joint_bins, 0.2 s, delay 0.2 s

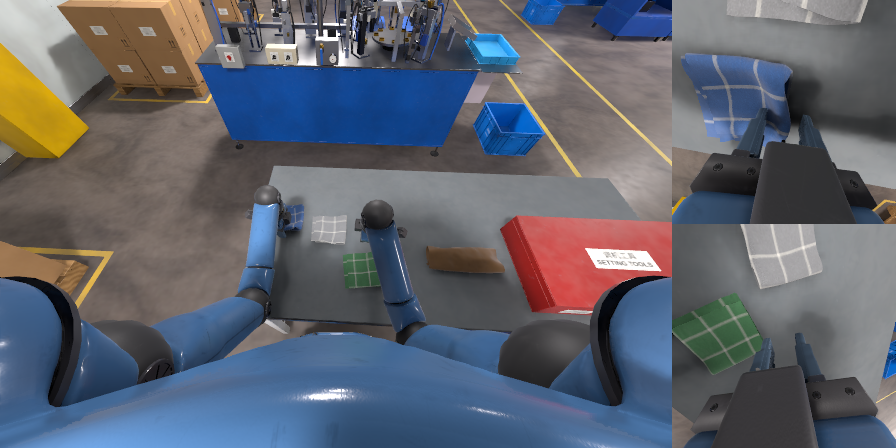R joints -19 5 120 -7 -108 -67, 480 -105 916, 32 -2 -95, 94 -12 32, 32. L joints -1 16 89 0 -100 -94, 553 208 820, 9 -1 -100, -99 9 -9, 47. Torso joints 671. Base. Head 0 58. Camera 99 0 1582, 53 0 -85, 0 -100 0

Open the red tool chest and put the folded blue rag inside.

128 128 128 128 128 128 87 128 128 129 128 128 128 120 128 128 128 128 128 128
